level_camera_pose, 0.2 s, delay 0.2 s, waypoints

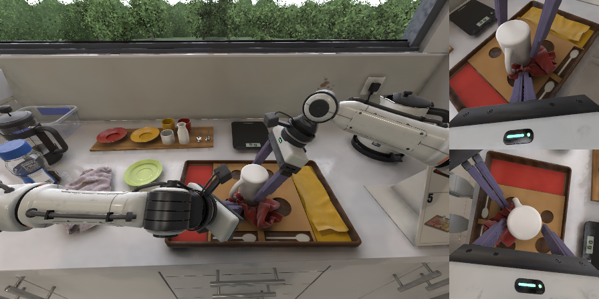R 92 394 340, -41 91 1, -1 -1 100, 100. L 33 428 271, 45 75 48, 73 0 -68, 2. Base. Head -3 39. Camera 465, 0 63 78, 100 0 0
R523598335459591501499499600100 L508607318545575548573500432002 B500500500 E500500

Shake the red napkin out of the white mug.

R522600335471596503514501599100 L508607318545575548573500432000 E497501
